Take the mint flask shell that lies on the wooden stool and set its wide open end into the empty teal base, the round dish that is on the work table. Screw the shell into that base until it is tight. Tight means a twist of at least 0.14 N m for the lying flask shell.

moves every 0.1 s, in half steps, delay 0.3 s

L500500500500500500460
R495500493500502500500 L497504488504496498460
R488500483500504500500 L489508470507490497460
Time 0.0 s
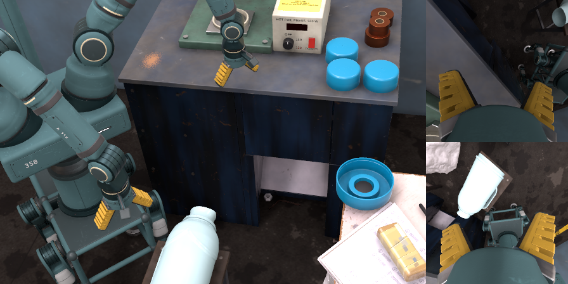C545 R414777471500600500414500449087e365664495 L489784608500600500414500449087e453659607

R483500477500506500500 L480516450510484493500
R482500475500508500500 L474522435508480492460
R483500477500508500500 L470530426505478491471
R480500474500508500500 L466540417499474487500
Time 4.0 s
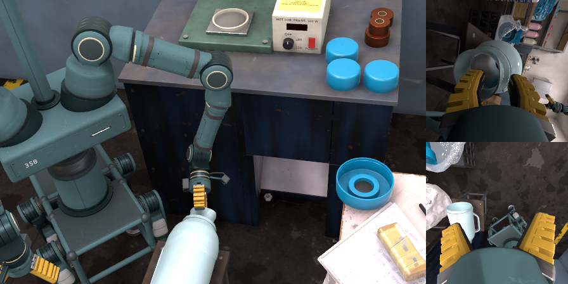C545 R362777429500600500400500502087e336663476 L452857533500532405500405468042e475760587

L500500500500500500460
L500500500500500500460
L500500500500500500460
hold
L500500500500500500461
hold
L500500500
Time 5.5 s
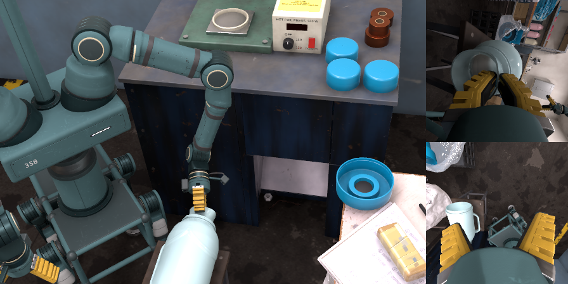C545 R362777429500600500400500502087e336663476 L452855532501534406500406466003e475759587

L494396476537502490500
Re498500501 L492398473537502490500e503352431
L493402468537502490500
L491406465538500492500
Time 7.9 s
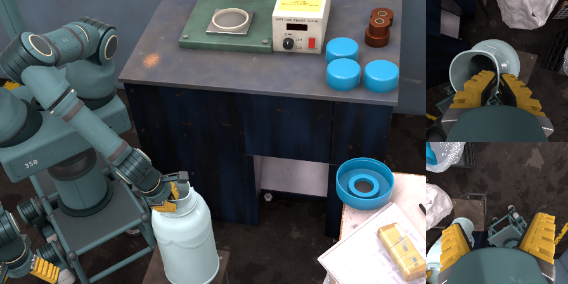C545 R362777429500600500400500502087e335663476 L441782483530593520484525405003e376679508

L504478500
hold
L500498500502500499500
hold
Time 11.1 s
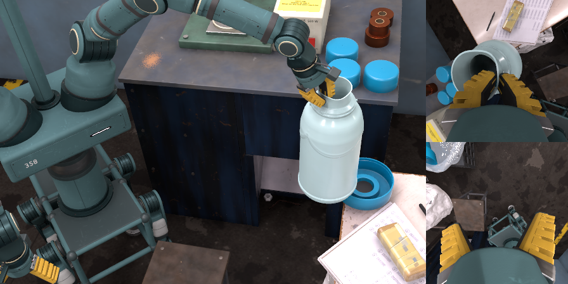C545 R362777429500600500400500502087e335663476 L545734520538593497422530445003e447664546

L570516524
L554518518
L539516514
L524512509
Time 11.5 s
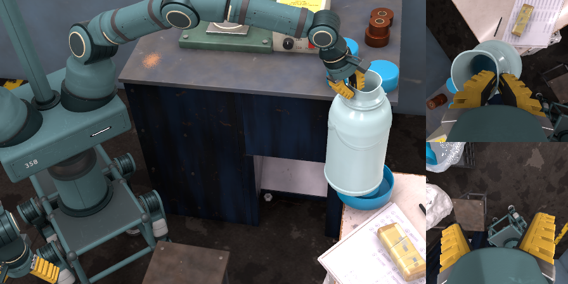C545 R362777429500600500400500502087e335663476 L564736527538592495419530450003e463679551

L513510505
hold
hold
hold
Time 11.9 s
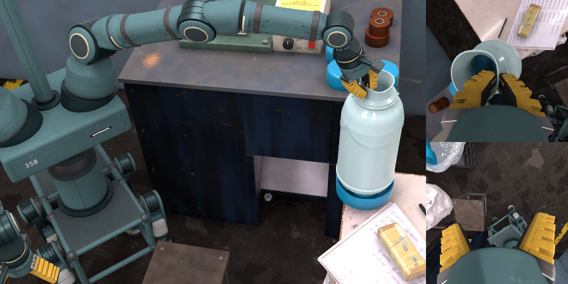C545 R362777429500600500400500502087e335663476 L571740530538592495419530450003e471693554

hold
L502506499
L501514497
L501516497
L500510500
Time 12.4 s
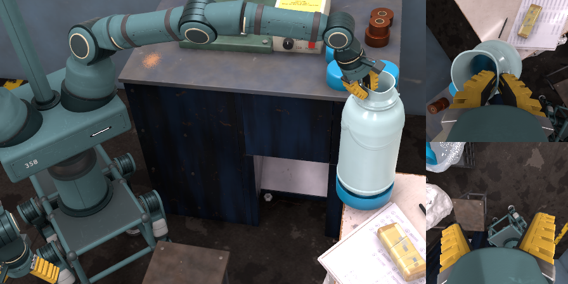C545 R362777429500600500400500502087e335663476 L572740530538592494419530450003e471694555

L501510502
L500512500
L500512500
L500510500
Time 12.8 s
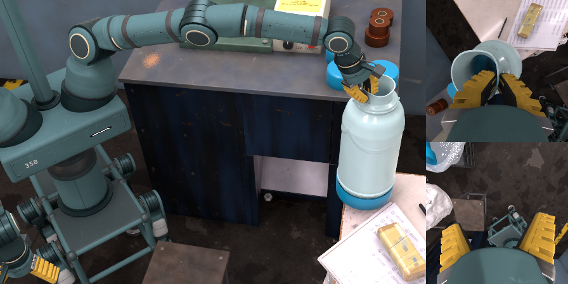C545 R362777429500600500400500502087e335663476 L572743530538592494419530450003e472695554

L498508501
hold
L500506500
hold
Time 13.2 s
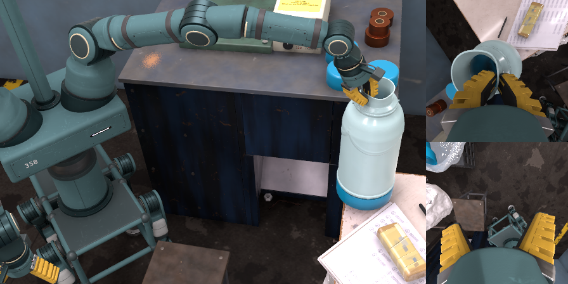C545 R362777429500600500400500502087e335663476 L572745530538592494419531450003e472696554

L500506500501502502500
L499506503503510503500
L496506506506520504500
L496506511511534504500
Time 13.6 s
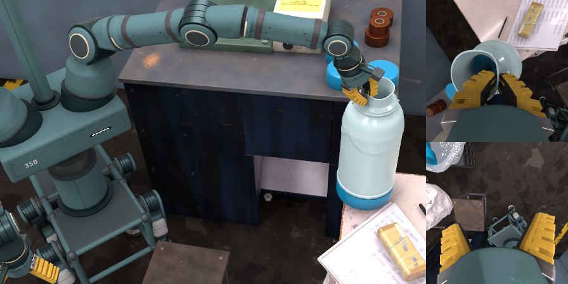C545 R362777429500600500400500502087e335663476 L572745530539592494419531450003e471695554

L496506515515544504500
L496506517518548505500
L496506517517550504500
L499506518518552501500
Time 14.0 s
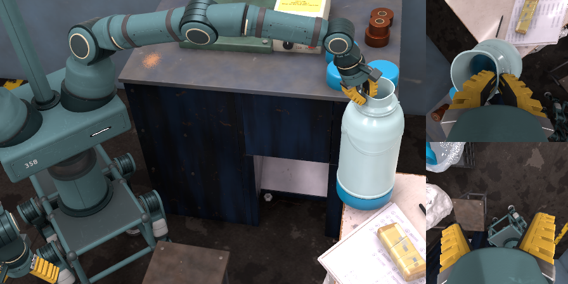C545 R362777429500600500400500502087e335663476 L571745531536593492413531462003e472695556

L499506518518552501500
L502506519517550499500
L504508518516550497500
L505506517517550495500
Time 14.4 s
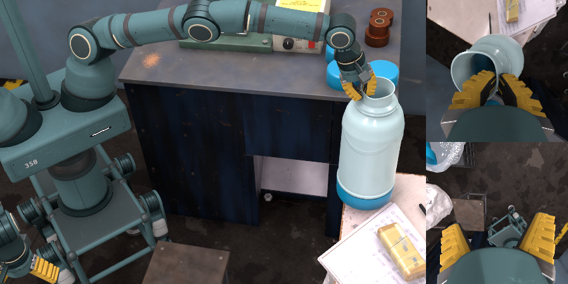C545 R362777429500600500400500502087e335663476 L571745534532594491405532498004e473696559

L507506516517550495500
L509506516515552494500
L511506515514552492500
L511506515513552490500
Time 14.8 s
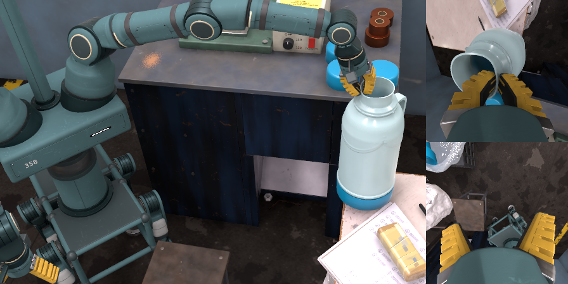C545 R362777429500600500400500502087e335663476 L572745538531595491414532540004e475696562

L513506514513550490500
L514506511512550488500
L516508511510552487500
L515506509507550486500
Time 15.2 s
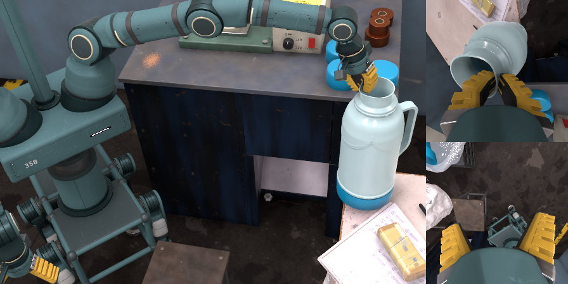C545 R362777429500600500400500502087e335663476 L573746541532594488433531567004e475696565

L517506508507550486500
L518506505506550484500
L519508505504548485500
L514508502501538488500
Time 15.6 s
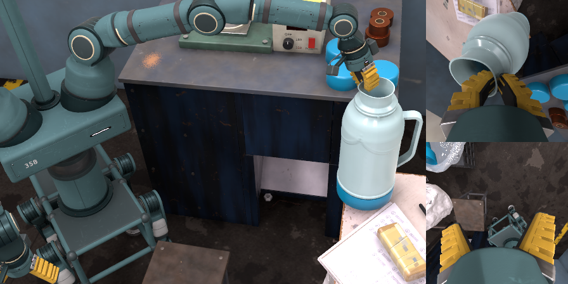C545 R362777429500600500400500502087e335663476 L576746543535592482464530588004e476697568

L511508500500526491522
L504504500
L503502501499504498500
hold
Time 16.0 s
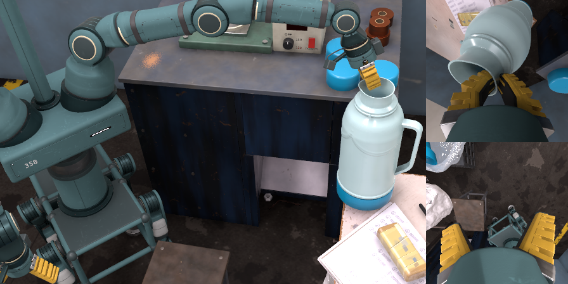C545 R362777429500600500400500502087e335663476 L579746544536589474497529596004e478701572

hold
hold
hold
hold
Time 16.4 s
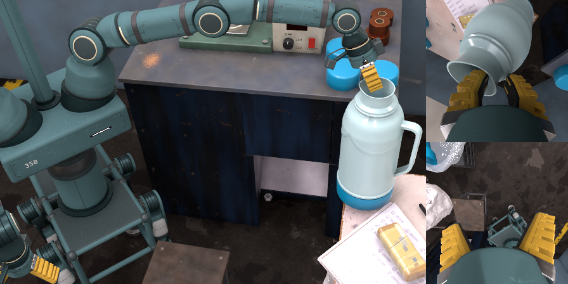C545 R362777429500600500400500502087e335663476 L580746544537589472503529596030e479702573

L497498499500490504500
L492498497501476508500
L486500493497458512500
L482500493491444515500
L479500492488436518500
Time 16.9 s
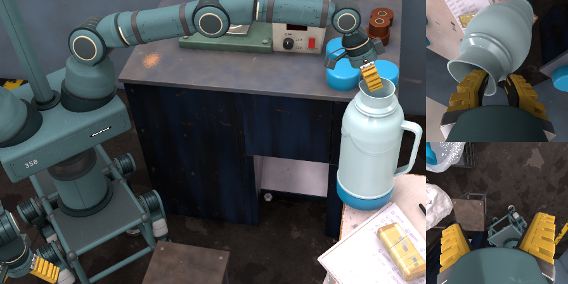C545 R362777429500600500400500502087e335663476 L579746544536589474498529596030e479702572

L481500491488436518500
L483502486488434516500
L485500485487434515500
L485500485486434513500
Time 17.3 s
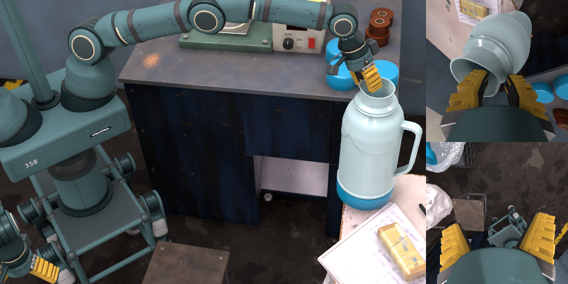C545 R362777429500600500400500502087e335663476 L576746542535592482458532585030e476697569

L487500481483436512500
L491500480482436510500
L493500479482434508500
L496500480480434504500
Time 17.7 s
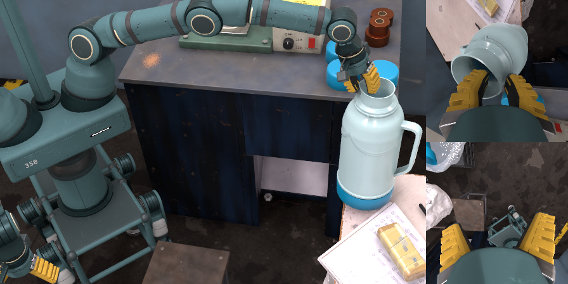C545 R362777429500600500400500502087e335663476 L572746539532594489421533552030e475695564

L497500477479436503500
L499500478480436500500
L502500479479436498500
L506500480480434494500
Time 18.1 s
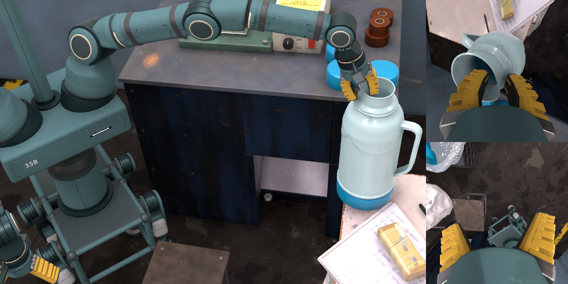C545 R362777429500600500400500502087e335663476 L571746535532594491406533505030e474696561

L506500480482434493500
L509500481483436490500
L513500481484436488500
L515500485485436487500
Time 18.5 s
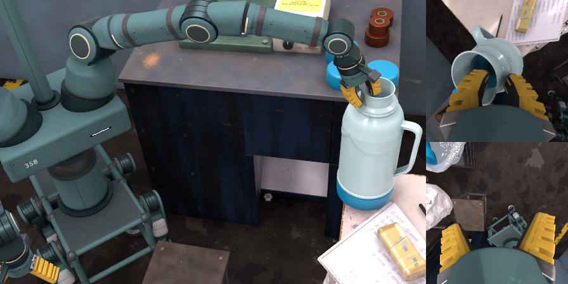C545 R362777429500600500400500502087e335663476 L572746530538592494416532457030e472695556

L515500485487440486500
L511500491491456489500
L507500495494472492470
L504500498498486496500
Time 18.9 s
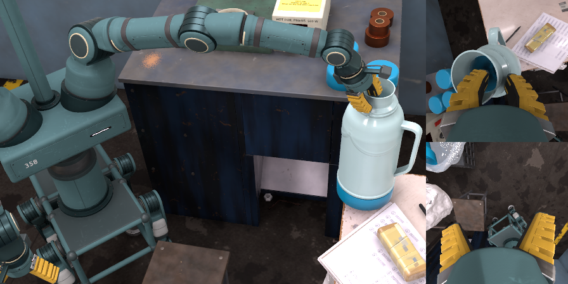C545 R362777429500600500400500502087e335663476 L574746527546588503447531421030e471698551

hold
L500502500500500500500
hold
hold
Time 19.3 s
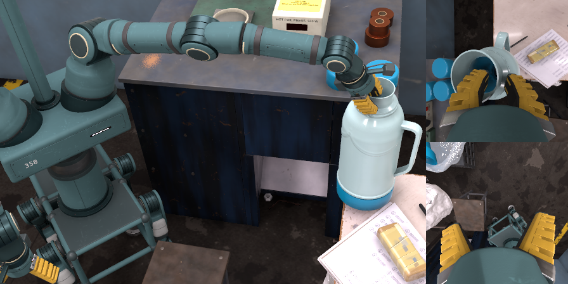C545 R362777429500600500400500502087e335663476 L576746526549586509464530412019e472704549

hold
L499504503503510501500
L495508504504520505500
L492510506508534508500
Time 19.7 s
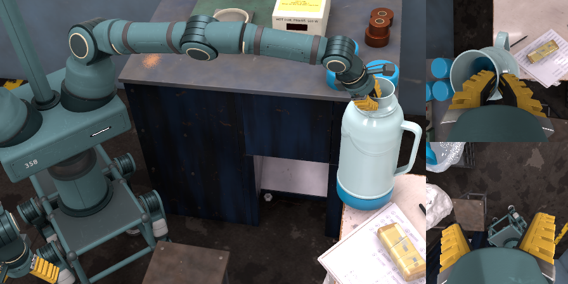C545 R362777429500600500400500502087e335663476 L576746526549587508463529412005e471703549

L489510509511544510500
L488510512514550511500
L489508514515552513500
L491508515516552511500e505496515
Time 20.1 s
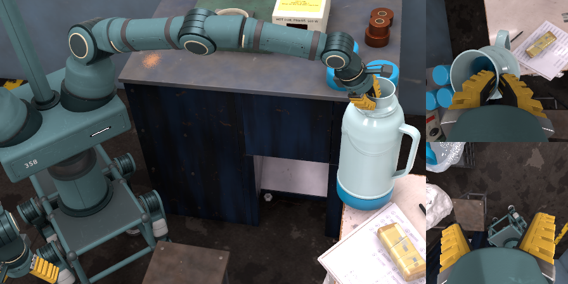C545 R362777429500600500400500502087e335663476 L574746527547588502447530421005e471699550

L494508516515552509500
L494508516516554506500
L494508516516552506500
L496508517517552504500
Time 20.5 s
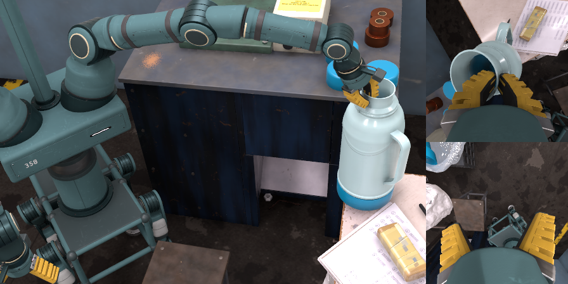C545 R362777429500600500400500502087e335663476 L572746529540592495420532449005e471696554

L496506517519552503500
L499506518518552501500
L501506517517552499500
L504506518516552497500
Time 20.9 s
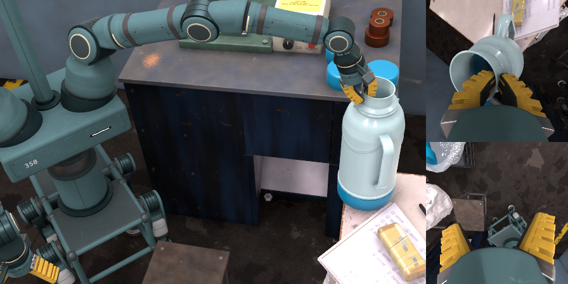C545 R362777429500600500400500502087e335663476 L571747533534594491407533486004e473695558

L505506517516552497500
L507504516515552495500
L506504515515552494500
L509504516516552491500
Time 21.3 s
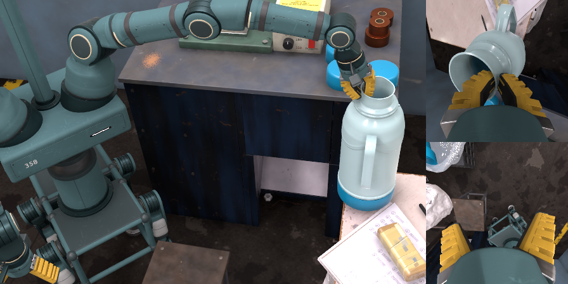C545 R362777429500600500400500502087e335663476 L571747536531594490409533525004e474695561

L509504516513552490500
L512504512513552490500
L515504513512552488500
L514504511510552487500
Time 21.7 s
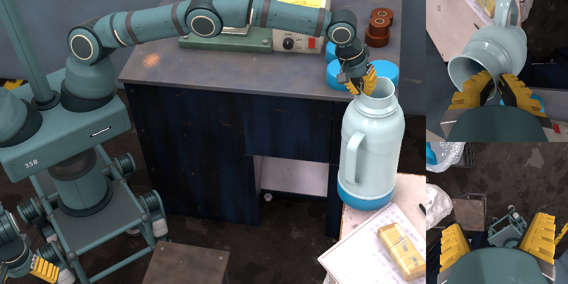C545 R362777429500600500400500502087e335663476 L573747539532594488426532560003e475696564

L516504511509552485500
L517504508506550484500
L517504508506550484500
L518504505504552483500
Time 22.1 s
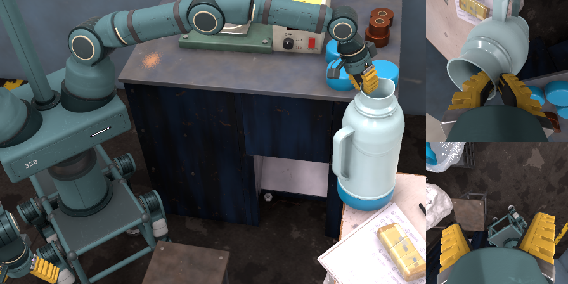C545 R362777429500600500400500502087e335663476 L575747542534592483457532585003e476696568

L516506502502550484500
L513508499495536489500
L508506499490520493522
L506500499491510495500
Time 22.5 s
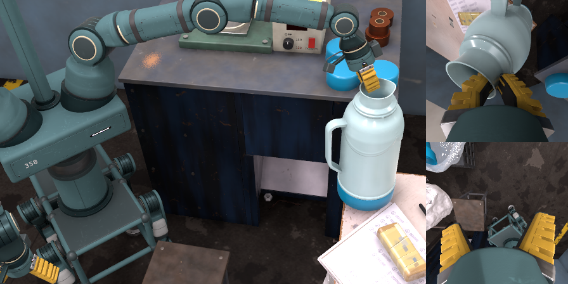C545 R362777429500600500400500502087e335663476 L578747543536589473495531595004e478699572

L504494500
L504492498
hold
L500498500
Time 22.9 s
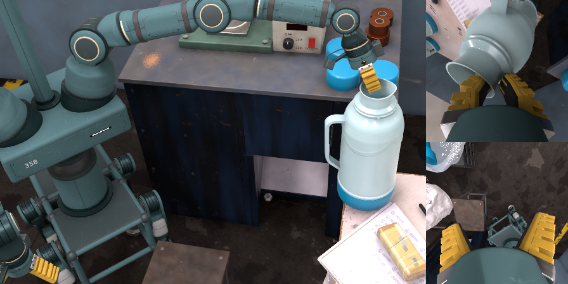C545 R362777429500600500400500502087e335663476 L580747543536587465509534594029e480703578

hold
hold
hold
L498500501508492503500
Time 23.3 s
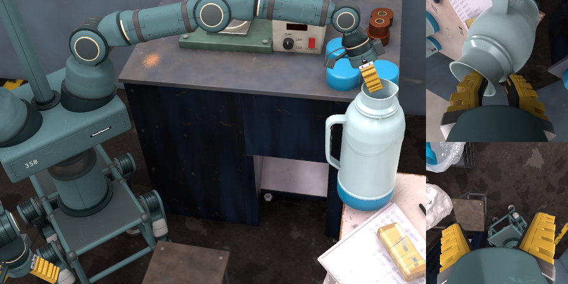C545 R362777429500600500400500502087e335663476 L580747543536586465509534593030e480703578

L494500501512480508500
L489498494506460513500
L486498493496442517500e493478488
L483500490493434518500
L481500491491430519500
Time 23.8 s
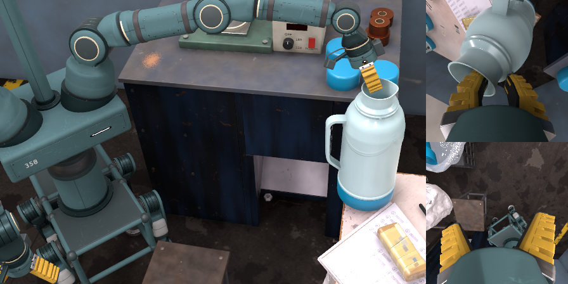C545 R362777429500600500400500502087e335663476 L579747544536589471502530595030e479703576

L481500487488430518500
L482500484486432517500
L484502483484434514500
L486500482483432512500
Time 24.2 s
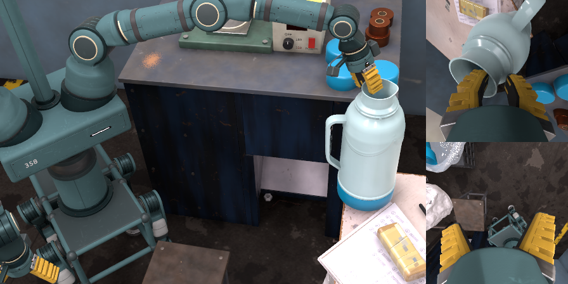C545 R362777429500600500400500502087e335663476 L576746542535592483457532585030e478698572

L489498479481430511500
L491500480480432509500
L495502478478432505500
L497500479479430503500
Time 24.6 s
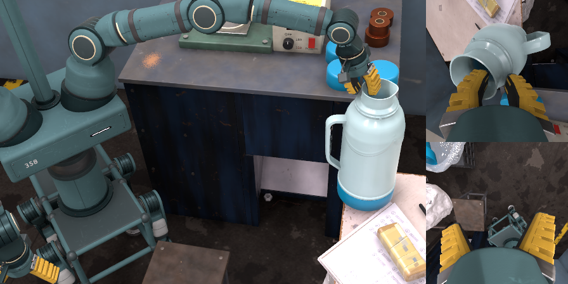C545 R362777429500600500400500502087e335663476 L573746538532594489420533550030e476697568

L500500476478430501500
L503502477479432498500
L506500478480434494500
L508498479479432492500
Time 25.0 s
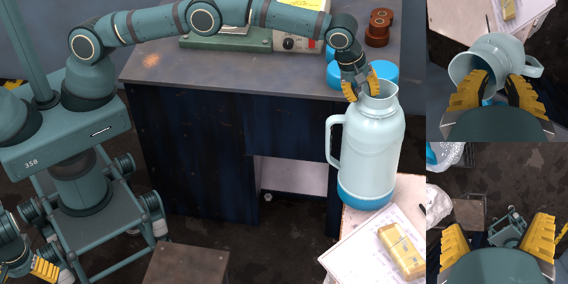C545 R362777429500600500400500502087e335663476 L571746534533594491406533500030e475696565

L511498480480432489500
L513502481482430488500
L515500485485432485500
L515500485486438484500
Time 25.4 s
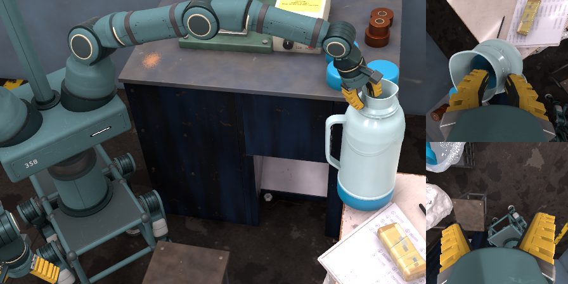C545 R362777429500600500400500502087e335663476 L572746529539592494419532452030e474695560

L513498490494454485500
L508500494500472489470
L504500498502486495500
hold
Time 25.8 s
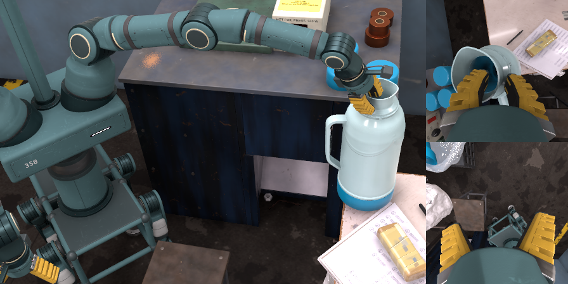C545 R362777429500600500400500502087e335663476 L575746526549587505454530416030e473700553

hold
hold
hold
L500502500
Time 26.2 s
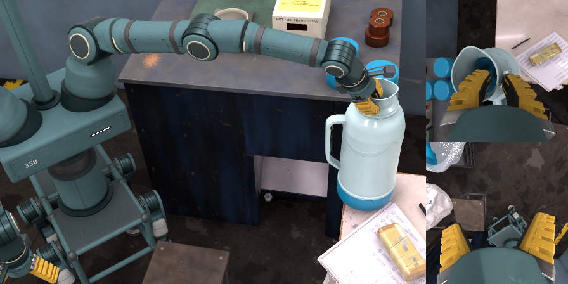C545 R362777429500600500400500502087e335663476 L576746525551585512467532411012e473704551

L498506501501508502500
L496510502502518505500
L492510508507534510500
L489510509511546515500
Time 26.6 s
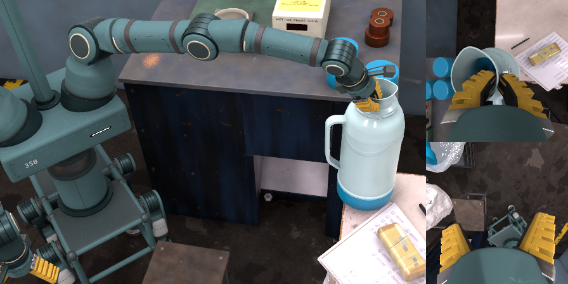C545 R362777429500600500400500502087e335663476 L576746525551585511467531411006e473704551

L488510512515552515500
L488510512517552514500
L490508513517552514500
L493508514518552512500
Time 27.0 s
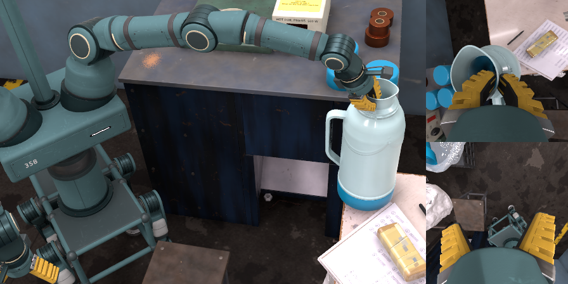C545 R362777429500600500400500502087e335663476 L574747527546589502443531424005e473698555

L493508514517550510500
L493508514518548507500
L497512512518546505500
L499516512517544504500
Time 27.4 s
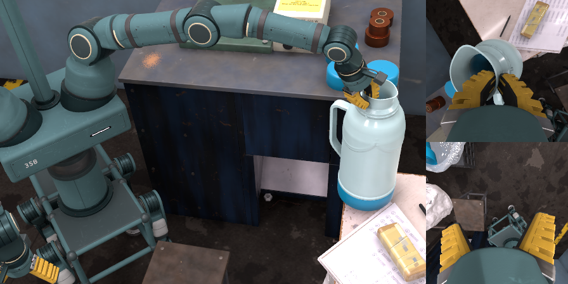C545 R362777429500600500400500502087e335663476 L573747529539592498420533450004e474699558

L499522512514540502500
L498526510514538502500
L500528509512538501500
L500530511507538501500
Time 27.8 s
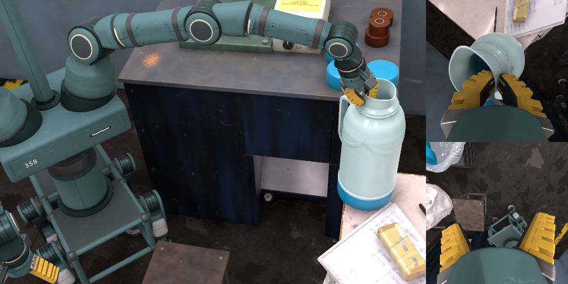C545 R362777429500600500400500502087e335663476 L571748532534594498407534483004e475699561

L502526510503538503500
L502524510503538501500
L502522510501540502500
L503522512501540502500
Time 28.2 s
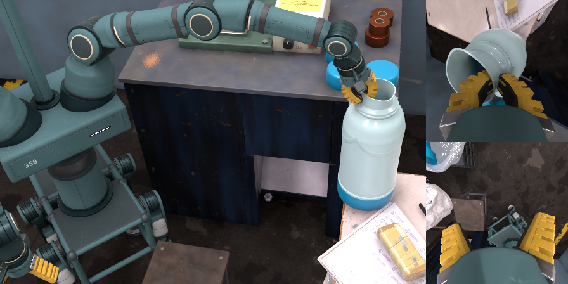C545 R362777429500600500400500502087e335663476 L571749535534594495407534513004e475697564

L507522510501538502500
L507522510501538502500
L507522510500538500500
L508522509498538496500
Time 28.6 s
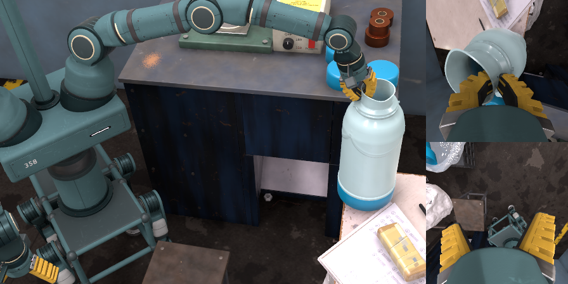C545 R362777429500600500400500502087e335663476 L572749537532594487413534535003e476696568

L510522509495538493500
L510524507492538492500
L508524503493530494500
L506524499496520495500
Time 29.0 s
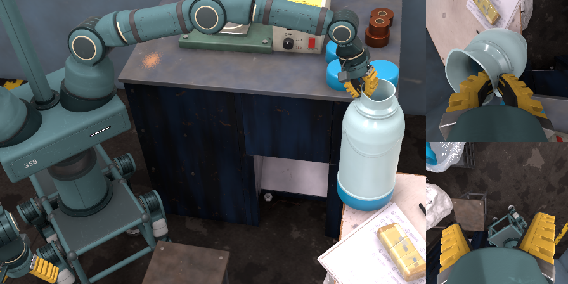C545 R362777429500600500400500502087e335663476 L573749539529593479425536555003e478700572

L505516498
L506508499497504499522
L506502499
L504496498
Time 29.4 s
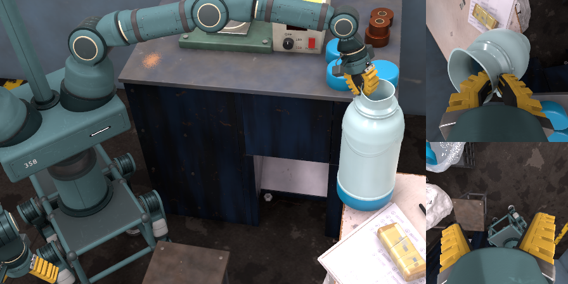C545 R361777429500600500400500502087e335663476 L574749541527591470438540567003e479702575

L501494497
hold
hold
hold
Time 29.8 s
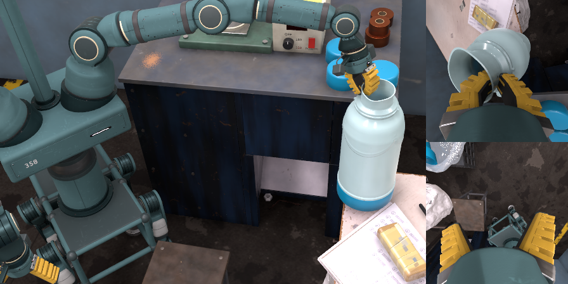C545 R362777429500600500400500502087e335663476 L574749541527592470439540568004e479702575

hold
hold
L502488499
L500470500
